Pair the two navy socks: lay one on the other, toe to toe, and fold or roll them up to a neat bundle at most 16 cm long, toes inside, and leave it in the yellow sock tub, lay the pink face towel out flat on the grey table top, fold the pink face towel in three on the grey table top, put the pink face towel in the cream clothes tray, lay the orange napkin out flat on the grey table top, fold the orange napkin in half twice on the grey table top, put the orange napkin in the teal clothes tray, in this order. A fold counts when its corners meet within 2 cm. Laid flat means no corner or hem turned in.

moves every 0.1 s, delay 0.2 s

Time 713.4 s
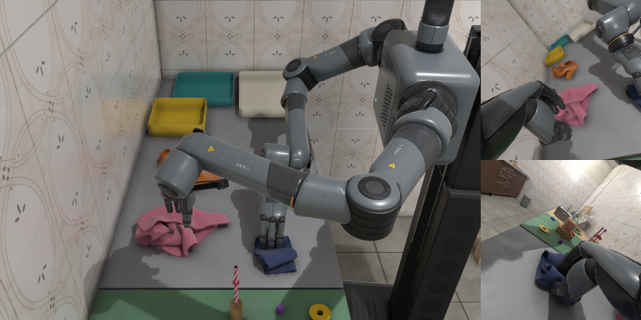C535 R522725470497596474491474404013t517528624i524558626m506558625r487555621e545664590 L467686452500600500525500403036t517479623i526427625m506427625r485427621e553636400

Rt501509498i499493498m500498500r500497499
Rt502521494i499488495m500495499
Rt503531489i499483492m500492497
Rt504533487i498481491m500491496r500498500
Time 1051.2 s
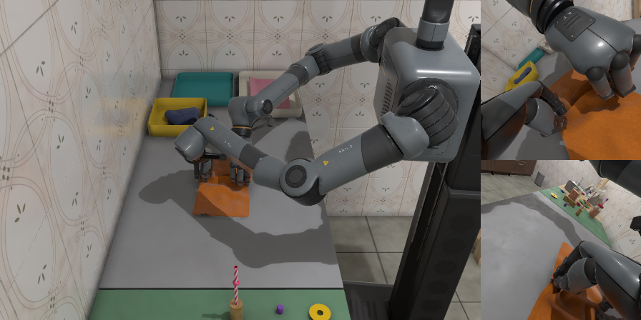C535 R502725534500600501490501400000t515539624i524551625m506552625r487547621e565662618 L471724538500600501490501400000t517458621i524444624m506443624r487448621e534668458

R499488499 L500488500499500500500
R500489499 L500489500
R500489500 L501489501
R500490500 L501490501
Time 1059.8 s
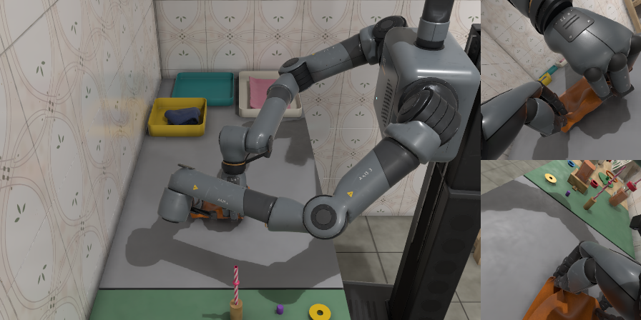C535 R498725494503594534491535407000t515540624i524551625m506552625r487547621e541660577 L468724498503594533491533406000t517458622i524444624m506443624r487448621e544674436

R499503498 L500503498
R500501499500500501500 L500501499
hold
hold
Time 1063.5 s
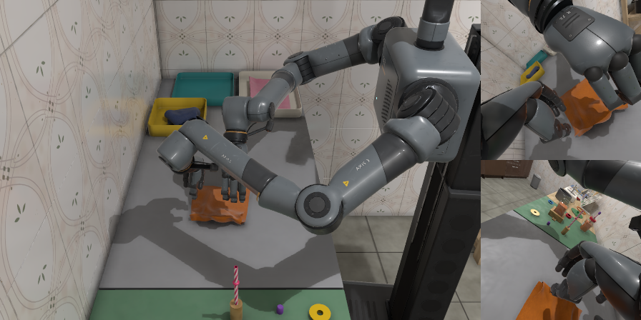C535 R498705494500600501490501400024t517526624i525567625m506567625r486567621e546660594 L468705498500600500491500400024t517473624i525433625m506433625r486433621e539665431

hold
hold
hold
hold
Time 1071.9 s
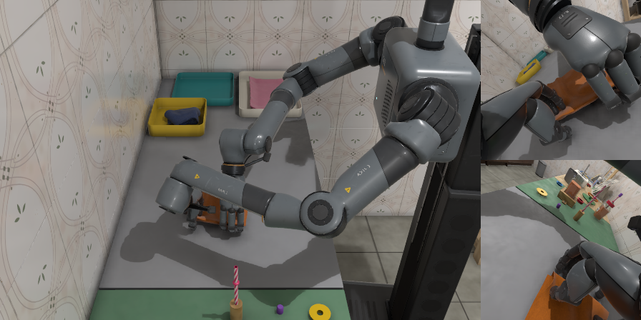C535 R497727490501599511490511401034t517522624i526572625m506572625r485572621e545665583 L467727492502599510491511401034t517478624i526428625m506428625r485428621e543671434

R500502500
hold
Lt499500500
hold
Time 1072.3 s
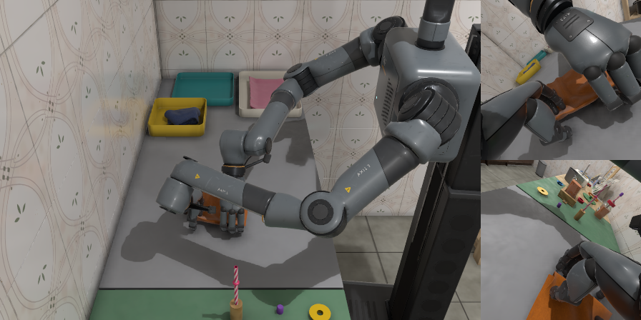C535 R497728490501599511490511401034t517522624i526571625m506572625r485572621e545665583 L467727493501599510491510401034t517479624i526428625m506428625r485428621e542671435

Ri500501500
R500501501
R500502501 L500503500
R500503501
hold
Lt499500500
Ri500501500
hold
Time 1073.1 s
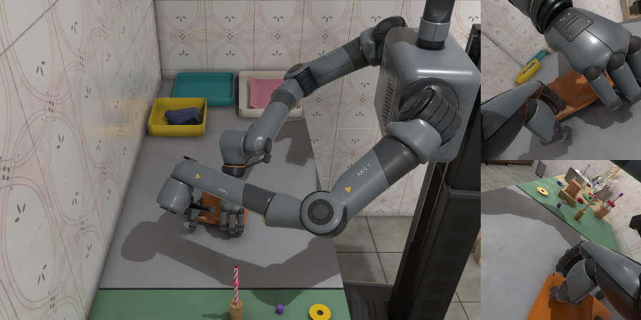C535 R497728490500599511490511401034t517521624i526572624m506572625r485572621e545665583 L467727493501599510491510401034t517479624i526428625m506428625r485428621e542671435

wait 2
R500504501499500500500 L500503500499500500500
R500504501498500500500 L500503500498500501500
R500504502497500500500 L500503501498500501500
R500504502497500500500 L500503501498500500500
Rm500501500
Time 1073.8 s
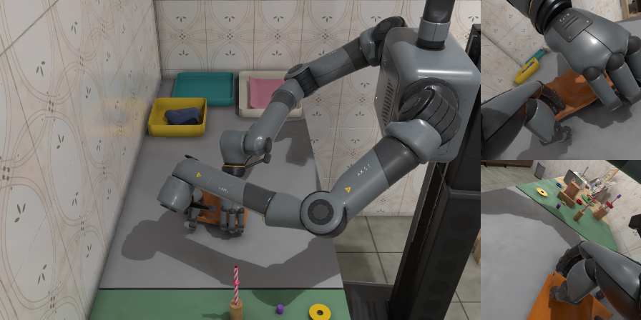C535 R497728490500600507490507401034t517522624i526572624m506572625r485572621e546666584 L467727493500600507491507401034t517479624i526428625m506428625r485428621e543671435

L499503500t499499500
R500504501
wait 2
Rt500503500i500498500m500497500r500496500 Lt500496500i500504500m500504500r500503500
R500504502t500505500i500496500m500495500r501494500 L500504501t500495500i499506500m500505500r500505500
R500504504 L500504503m500505500
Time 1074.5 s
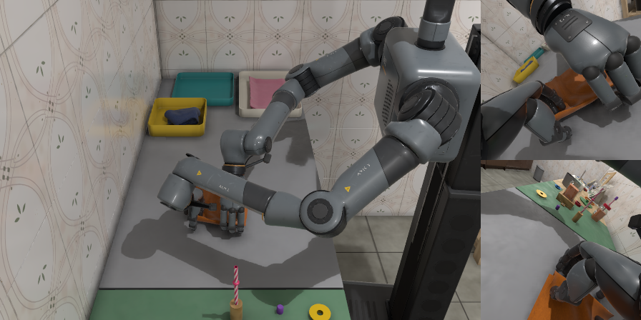C535 R497728490500600506490506401034t517522624i526572624m506572624r485572621e547667585 L467727493501600506491506401034t517479624i526428625m506428625r485428621e542671435

R500504505t500505500i500496500m500496500 L500503504t500498500i500501500m500501500r500505500
R500503505t500502500i500499500m500499500r500497500 L500503504t501492498i500503499m500502499r501506500
Rt501506499i500497500m500498500r500496500 L500503503t501486497i499507498m500504499
Rt501511497i500494499m500497499 Lt501484496i499508498m500504499r500504500
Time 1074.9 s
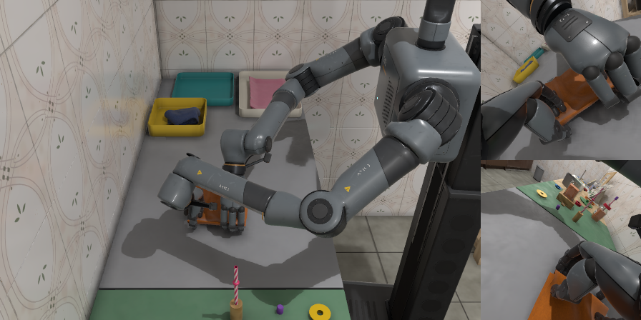C535 R497728491500600506490506401024t517527624i525569625m506567625r486566621e547667586 L467727494501600506491506401027t517476624i525433625m506433625r486435621e542671435

Rr500497500 Lm500503499
Ri500495499m500497499 Lt500498500i500501500m500501500r500502500
Rt500503500r500498500 Lt500502501r500502500
R500503502t501509497i499493498m500496499 L500502500t501494499i500505499m500503500r500502500
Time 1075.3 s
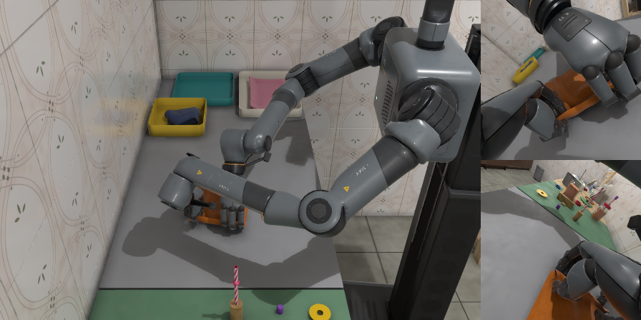C535 R497728492500600506490506401012t517536621i525564624m506564624r486562621e547667586 L467728494501600507490507401008t517463621i525440623m506436623r486439621e542672436

R500503503t502518493i499488496m500493498r500498500 L500502502t502483494i499511497m500506498r500502500
R500503504t502519492i499488496m500493498 L500502503t502482493m500507498r500502500
R501503503t502514494r500498500 L500503503t502487495i499509497r500503500
R501503503t501510496i499492498 Lt502491497i499508498m500503500
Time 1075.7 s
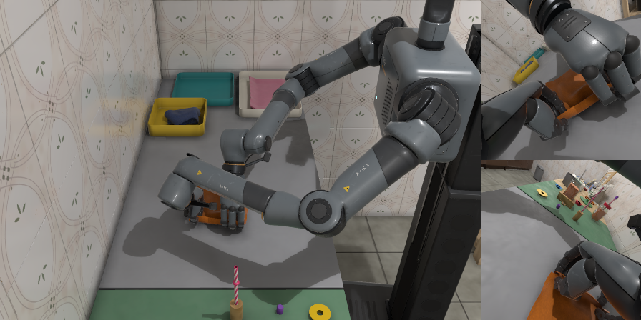C535 R497728492500600506490506401001t518543619i525560623m506561623r486560621e547667587 L467728495501600507491507401001t517459620i525442623m506441623r486441621e542672436

Rt501508497m500495499r500498500 Lt502493498i500506498r500502500
Rt501506498i499493498r500498500 Lt501496499i500504499m500502500r500502500
Rt501505499i500494498r500498500 Lt501498500i500503500m500501500r500502500
Rt501502500i500496499m500496499 Lt501501501i500501501
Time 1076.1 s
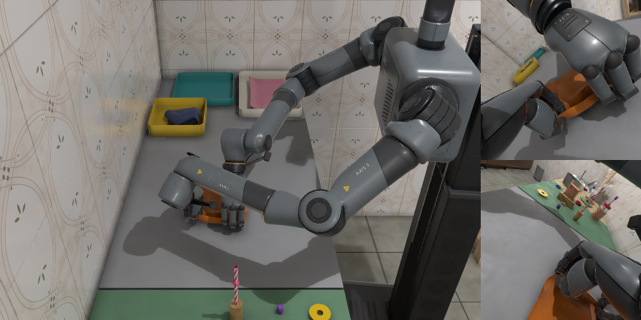C535 R497728493500600506490506401000t517543619i525560623m506561624r486558621e547667587 L467728495501600507491507401001t517460621i524443623m506442623r487444621e542672436

Rt501501500 Lm500500501r500501500
Rt500499501i500497500m500497500r500499500 Lt500501501r500501500
Rt500498501i500498499 Lr500502500
Rt500497502i500498500m500498500 Lt500501500i500499500
Rt500496502i500499500r500499499 Lt500501500m500501500r500502500
Rt500496502
Rt500496502r500498500 Lt500502501
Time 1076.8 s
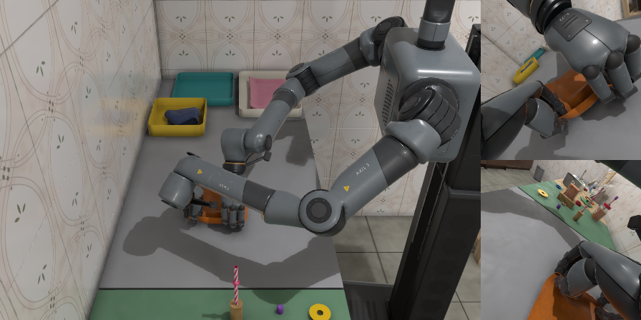C535 R497728493500600506490506401003t517541621i525560624m506560625r487557621e547667587 L467728496501600507491507401003t517463622i524444624m506442624r487447621e542672436

Ri500501500
Rt500498501i500499500 Lt500501500
R500504502t501506498i500495498m500496499 L500504500t501493498i500505499m500502499
R500504503t502516493i499489496m500493497 L500503501t502483494i499510497m500505498
R500504504t503523489i499485494m500491496 Lt503474489i499515494m500507497
R500504505 L500504501m500507497
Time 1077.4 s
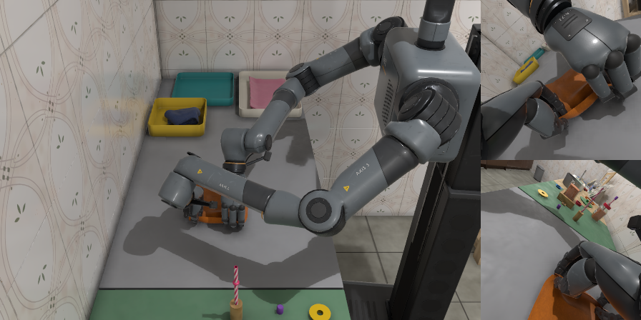C535 R497728493500600506490506401001t517541622i525559624m506559624r487555621e547667587 L467728496501600507491507401001t517461622i524445624m506444624r487448621e542672436

Lt504475489i499515494m500508497r500501500
L500503500
Rr500499500 Lt504475488i499516493
Lm500509496r500501500
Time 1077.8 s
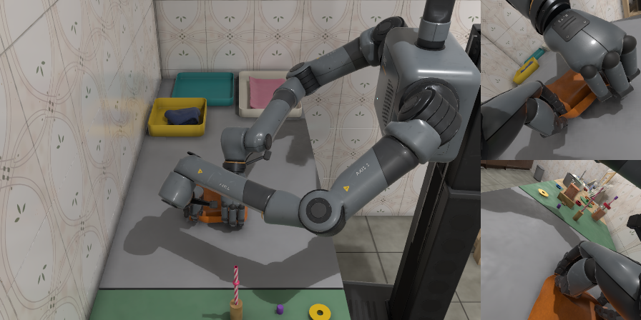C535 R497728494500600506490506401000t517543621i525559624m506558624r487555621e548667588 L467728496501600507491507401000t517460622i524445624m506444624r487449621e542672436

Rr500498499 Lr500501500
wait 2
R501501502r500499500 L500501501499500500500
R501498503 L500498502
R501495502 L500494502498500500500t504475488i499516493
R501492501 L500490503
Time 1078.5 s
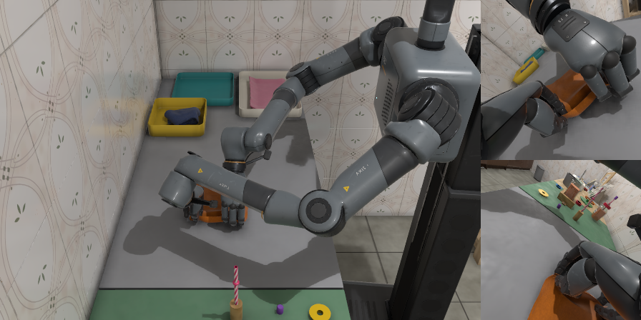C535 R497728495500600506490506401000t517544620i525559624m506558624r487554621e548667589 L467727496501600506491506401000t517460622i524445624m506445624r487450621e542672436

R501490502 L500488503499500500500
R501489502499500500500i499485494 L500489503499500500500
R501489502m500492497 L500489504
R501490503499500500500 L501490505499500500500
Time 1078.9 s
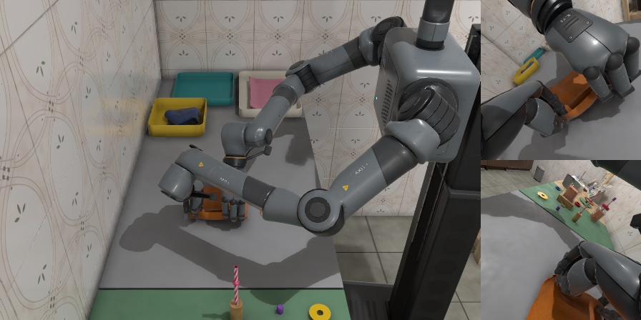C535 R498723495500600505490505401000t516545620i525558624m506557624r487554621e548666590 L467723498501600504491504401000t517460622i524445624m506445624r487450621e541671436

R500491503 L500492504
R500494503t504519491m500492496r500499500 L500494504499500500500
R500496501 L500496503
hold
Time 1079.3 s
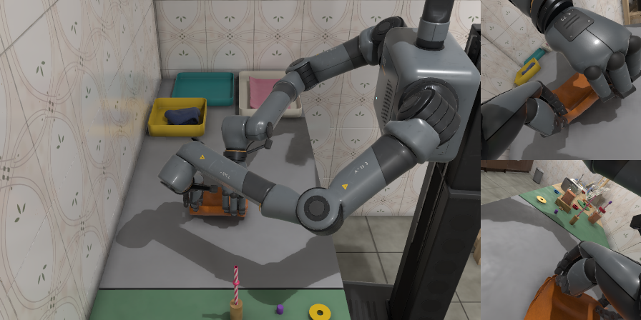C535 R498720497500600505490505401000t516544620i525558624m506557624r487554621e548665592 L467719499501600503491503400000t517460622i524445624m506445624r487450621e541670436

R500500500
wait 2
R501497502499500500500 L501497502
R501492505 L501493504
R501487509 L501488507
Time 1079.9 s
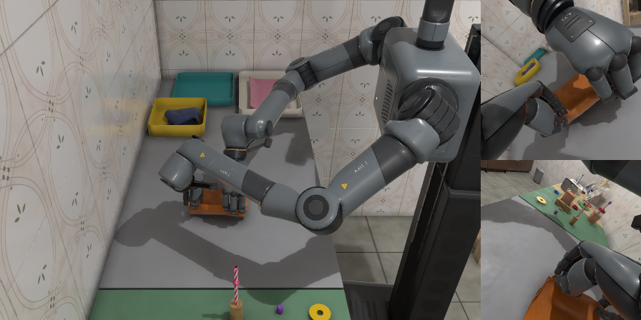C535 R498719497500600504490504401000t516545620i525558624m506557624r487553621e548664593 L468719500501600503491503400000t517460622i524445624m506445624r487450621e541670436

R501484511 L502484511
R501481513 L502481514
R501480515500501500500 L502480515
R502480516 L502479515501501500500
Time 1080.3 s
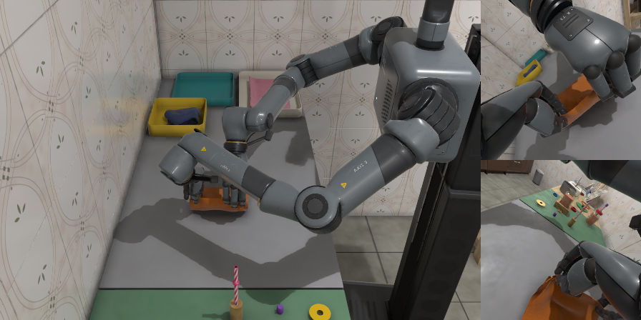C535 R498713501500600504490504401000t516545620i525558624m506557624r487553621e548662598 L468712504501600503491503400000t517460622i524445624m506445624r487450621e539668436

R502481516500500500500 L502480515
R502481516 L502481516
R501481516 L502482517
R501482518 L503482518
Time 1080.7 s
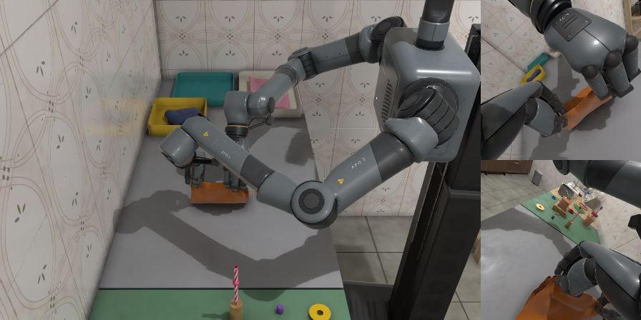C535 R499705507500600504490504401000t516545620i525558624m506557624r487553621e550659604 L469705510500600503490503401000t517460622i524445624m506445624r487450621e537666439

R502482518 L503482520
R502482519 L502482520
R501482519 L501482519
R501482518 L502483518
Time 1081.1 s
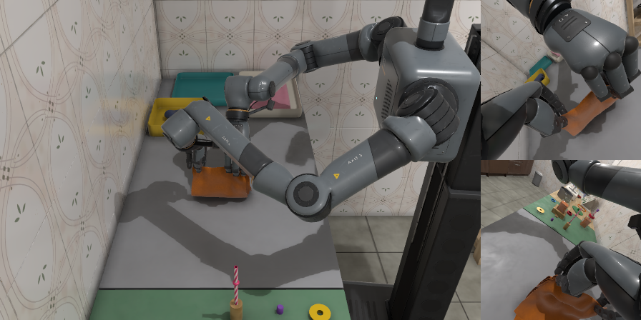C535 R499697515499600504490504401000t516545620i525558624m506557624r487553621e552655610 L470697518501600503490503401000t517460622i524445624m506445624r487450621e534664443

R502481518 L502482517
R502481516 L502481516
R502481516 L502480516
R502482514 L502481514
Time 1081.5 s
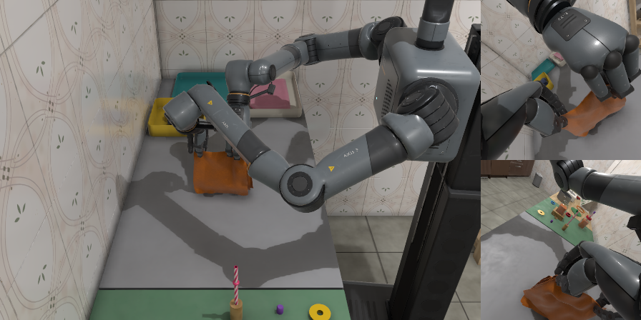C535 R500688524499600504490504401000t516545620i525558624m506557624r487553621e555651616 L470688526501600503490503401000t517460622i524445624m506445624r487450621e531661447

R502484512 L501482512
R502488508 L500486509
R501490505e501492505 L500491506
R500495503 L500496502
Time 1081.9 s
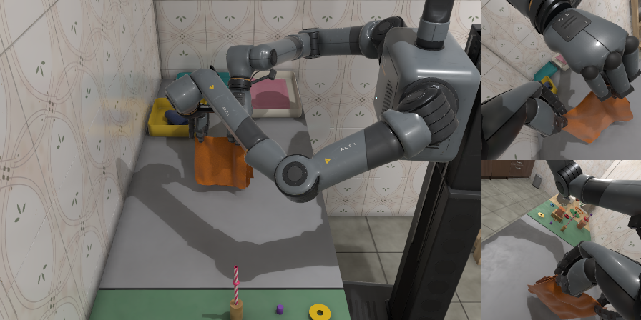C535 R501681529500600504490504401000t516545620i525558624m506557624r487553621e557648619 L471681532501600503490503401000t517460622i524445624m506445624r487450621e529658451

hold
R500500500
hold
hold
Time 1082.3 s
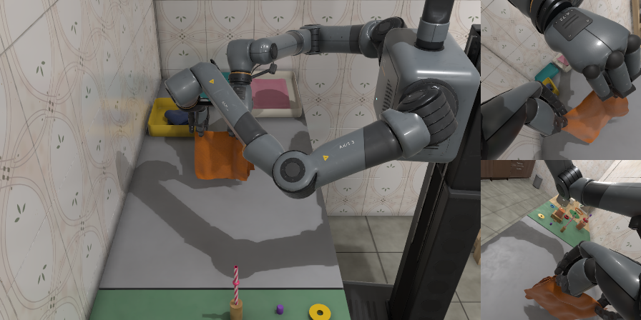C535 R501680530500600504490504401000t516545620i525558624m506557624r487553621e557646620 L471680532501600503490503401000t517460622i524445624m506445624r487450621e529657451

R500500500
hold
hold
hold
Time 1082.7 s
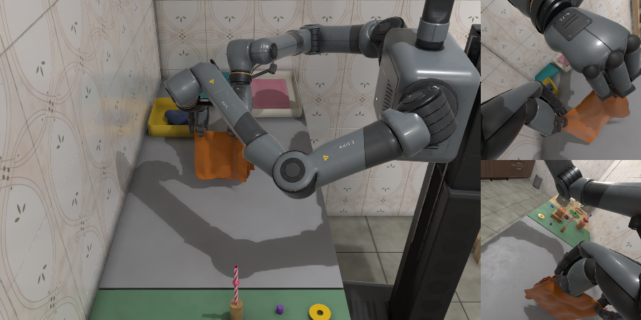C535 R501680530500600504490504401000t516545620i525558624m506557624r487553621e557646620 L471680532501600503490503401000t517460622i524445624m506445624r487450621e529657451

hold
hold
hold
hold
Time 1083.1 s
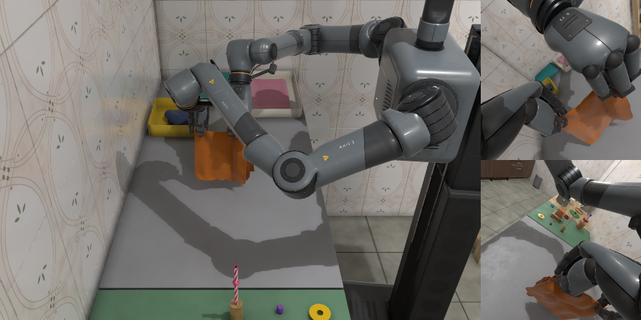C535 R501680530500600504490504401000t516545620i525558624m506557624r487553621e557646620 L471680532501600503490503401000t517460622i524445624m506445624r487450621e529657451

hold
hold
hold
hold
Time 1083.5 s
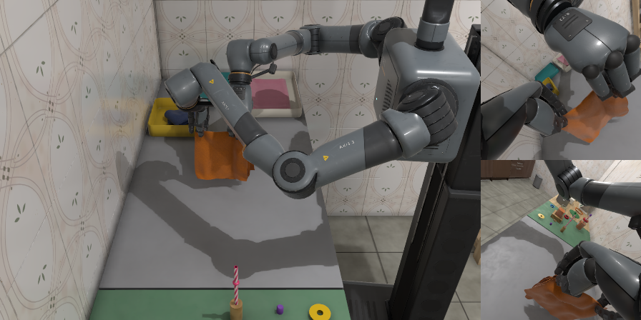C535 R501680530500600504490504401000t516545620i525558624m506557624r487553621e557646620 L471680532501600503490503401000t517460622i524445624m506445624r487450621e529657451

hold
hold
hold
hold
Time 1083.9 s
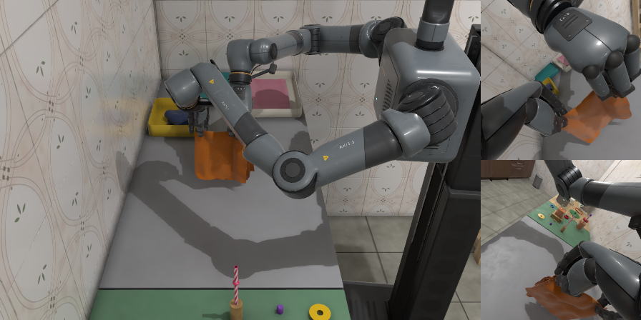C535 R501680530500600504490504401000t516545620i525558624m506557624r487553621e557646620 L471680532501600503490503401000t517460622i524445624m506445624r487450621e529657451

hold
hold
hold
hold
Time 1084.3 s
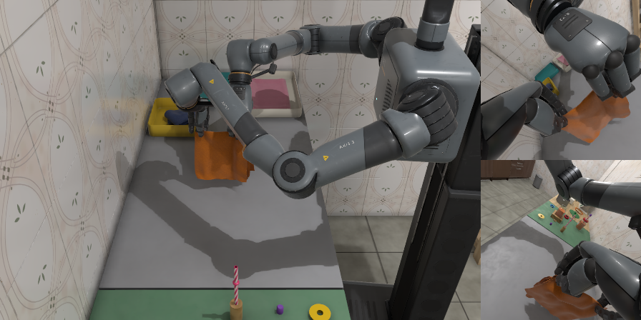C535 R501680530500600504490504401000t516545620i525558624m506557624r487553621e557646620 L471680532501600503490503401000t517460622i524445624m506445624r487450621e529657451

hold
hold
hold
hold
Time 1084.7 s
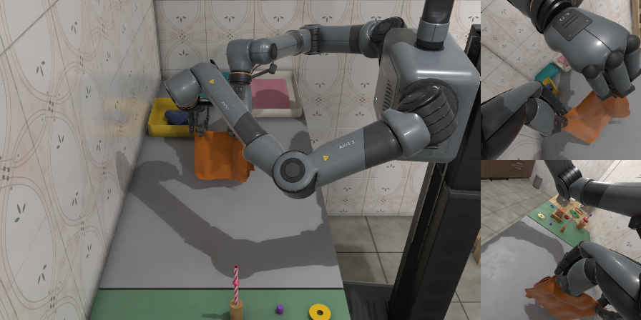C535 R501680530500600504490504401000t516545620i525558624m506557624r487553621e557646620 L471680532501600503490503401000t517460622i524445624m506445624r487450621e529657451

hold
hold
hold
R500494500503500500500 L501492500503500500500
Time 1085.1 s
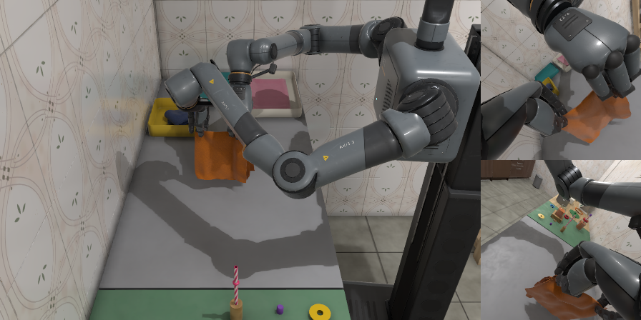C535 R501680530500600504490504401000t516545620i525558624m506557624r487553621e557646620 L471680532501600503490503401000t517460622i524445624m506445624r487450621e529657451

R500487500506500499500 L501485500506500500500
R501483499508500499500 L501483499507499500500
R501483498509500499500 L501484498508500499500
R501483499508500499500 L501484498508500499500
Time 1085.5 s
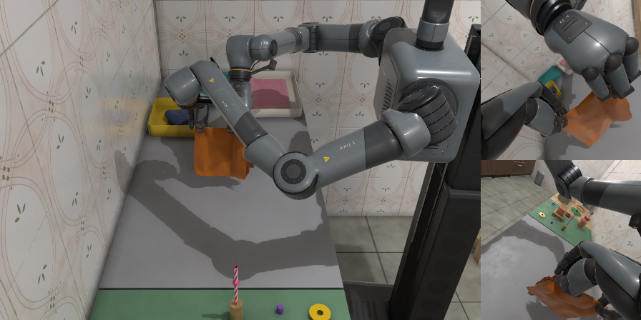C535 R501676530501599511490511401000t516545620i525558624m506557624r487553621e554643618 L471675532500599510490510401000t517460622i524445624m506445624r487450621e529658450

R500485500507499499500 L501485499507500499500
R500491501505499499500 L501491500504500499500
R500497500502500500500 L500496500
Rm500492496
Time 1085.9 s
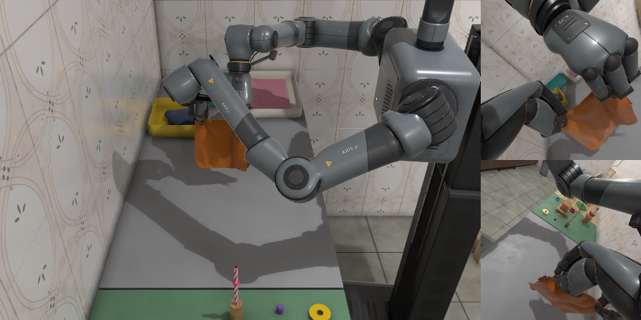C535 R501670530502598521491521403000t516545620i525558624m506557624r487553621e550638615 L471669532502598520490520402000t517459622i524445624m506444624r487450621e530659448

hold
hold
B500500497
B500500489
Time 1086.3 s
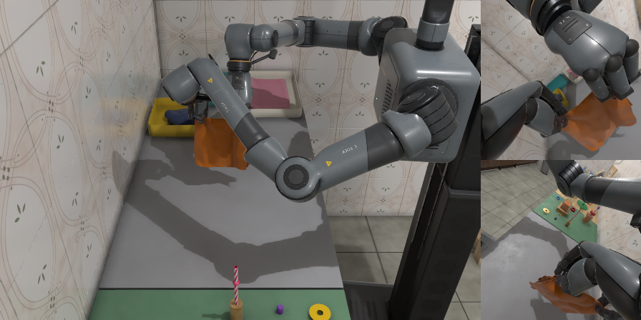C535 R501670530501598521490521403000t516545620i525558624m506557624r487553621e550638615 L471669532502598520490520402000t517459622i524445624m506444624r487450621e530658448

B500500478
R501499502 L501500502 B500500466
R501499503 B500500456
B500500447
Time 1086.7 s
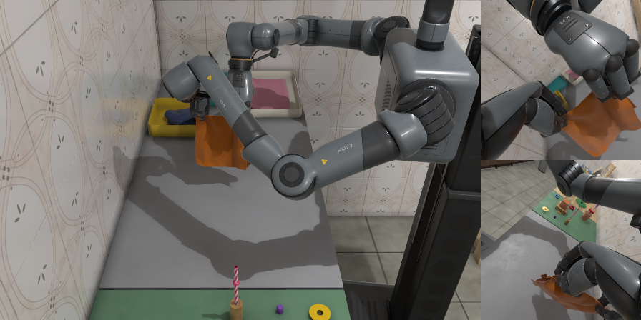C535 R502670536503598521485522404000t516545620i525558624m506557624r487553621e556638619 L472669540503598520485520403000t517459622i524445624m506445624r487450621e526658453

B500500440
L501500501 B500500433
R501500501 B500500427
B500500423
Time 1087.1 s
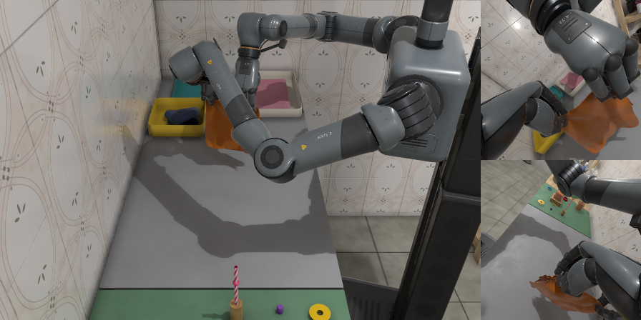C535 R509670560507598520466521408000t516545620i524558624m506557624r487553621e575638629 L481669570507598519466520408000t517459622i524445624m506445624r487450621e517658471

L501499501 B500500420
B500500419
B500500418
B500500421
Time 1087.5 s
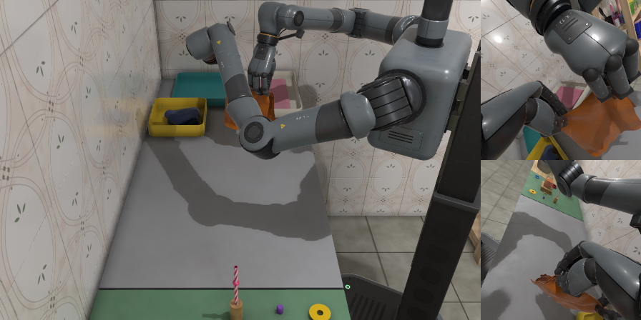C535 R522670583511598518448521417000t516545620i524558624m506557624r487553621e604638636 L497669598511598517448520417000t517459622i524445624m506445624r487450621e511658496

B500500424
B500500430
B500500435
B500500443
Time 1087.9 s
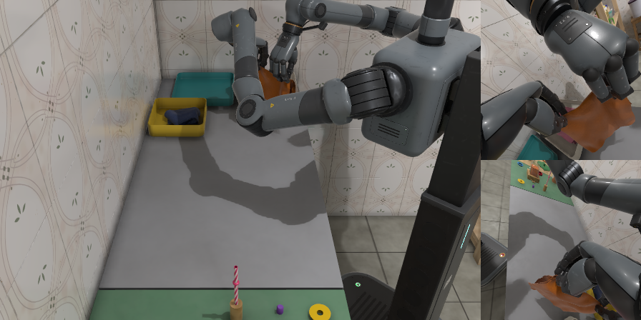C535 R543670605515598515429521433000t516545620i524558624m506557624r487553621e633638637 L522669626514598513429520433000t517459622i524445624m506445624r487450621e510658522

R499500499 L499500499 B500500452
B500500462
B500500472
R499499499 L498500499 B500500482
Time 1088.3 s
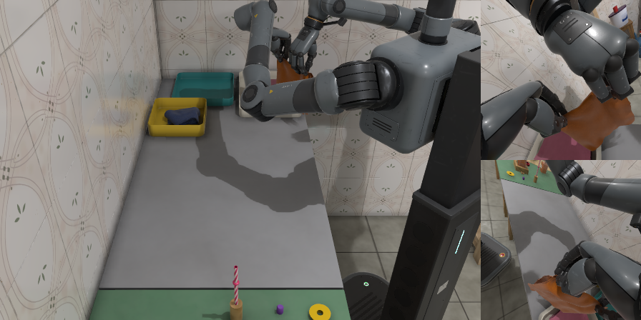C535 R556670615517598513420521443000t516545620i524558624m506557624r487553621e651638634 L538669639516598511420520443000t517459622i524445624m506445624r487450621e513658538

R498499498 L498500498
B505500502
R499500499 L499499499 B515500509
B526500515
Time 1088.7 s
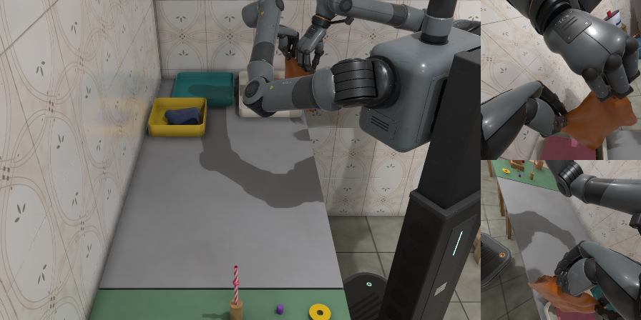C535 R558670616517598513419521445000t516545620i524558624m506557624r487553621e654638634 L541669640516598511419520445000t517459622i524445624m506445624r487450621e513659542

B536501520
B545501524
L497502501 B552501527
R498500500 B557501529
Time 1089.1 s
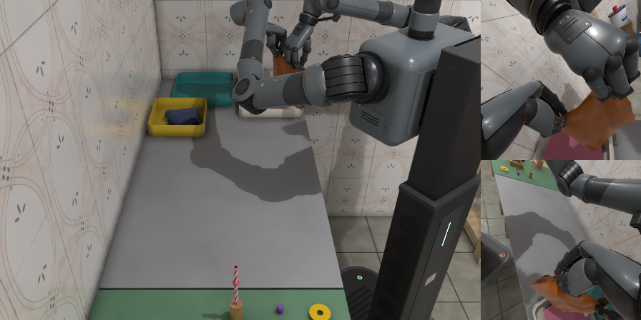C535 R541670627516598514423521440000t516545620i524558624m506557624r487553621e639638647 L522669649516598512423520440000t517459622i524445624m506445624r487450621e503658548

B561502532
B562502532
B561502531
B559502529
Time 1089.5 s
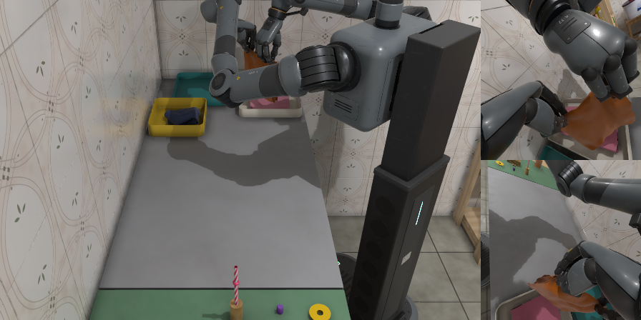C535 R518670638515598515428521434000t516545620i524558624m506557624r487553621e611638669 L497669659515598513428520433000t517459622i524445624m506445624r487450621e485659557

B554502527
B547501523
B540501519
B531501515
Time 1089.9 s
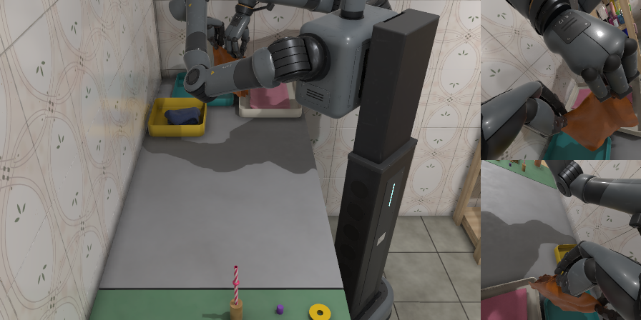C535 R493670648514598516434521428000t516545620i524558624m506557624r487553621e584638686 L471670667514598514434520428000t517459622i524445624m506445624r487450621e468659565

R503499499 L502498500 B520500511
L502498499 B509500503
hold
hold
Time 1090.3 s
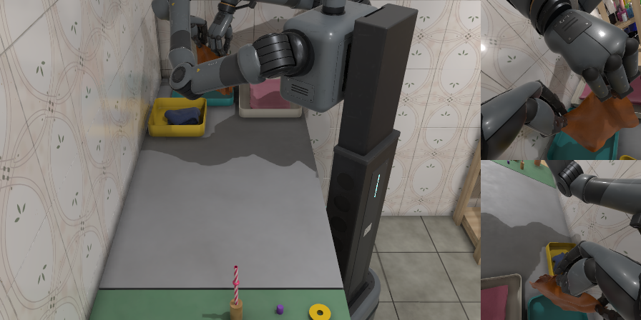C535 R483670651514598516436522426000t516545620i524558624m506557624r487553621e573638693 L460670670513598515436520426000t517459622i524445624m506445624r487450621e460658568

hold
hold
hold
hold
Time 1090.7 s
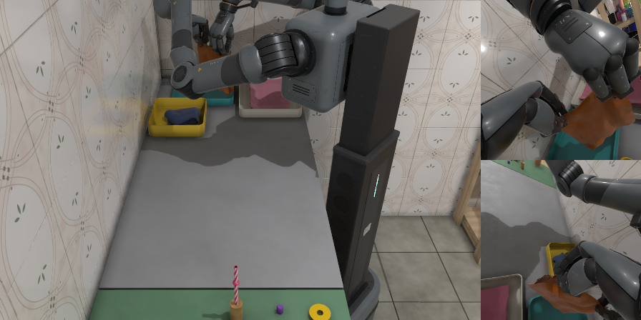C535 R484670651513598517436521426000t516545620i524558624m506557624r487553621e573638692 L461669670513598515436520426000t517459622i524445624m506445624r487450621e461658568

hold
hold
hold
hold
